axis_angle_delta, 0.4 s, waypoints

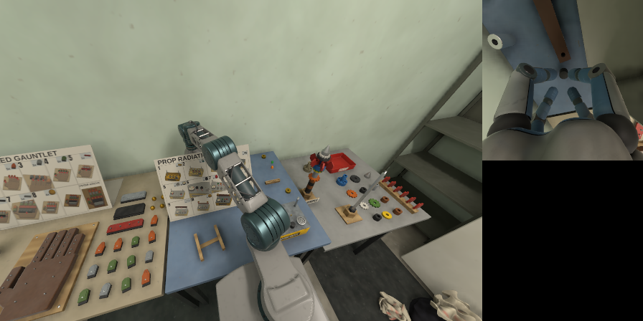R 706 217 64, 0 0 -100, -47 88 0, 35, tips 0 -27 157, 27 0 157, 0 27 157, -27 0 157. Base. Camera 20 142 724, 71 -19 -68, -25 -97 0

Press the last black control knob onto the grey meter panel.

position: -0.2 0.3 -4.0; gripper: 3.7; thumb: 0.0 -0.1 0.0; index: 0.1 0.0 0.0; middle: 0.0 0.1 0.0; ring: -0.1 0.0 0.0
base: 0.0 0.0 0.0
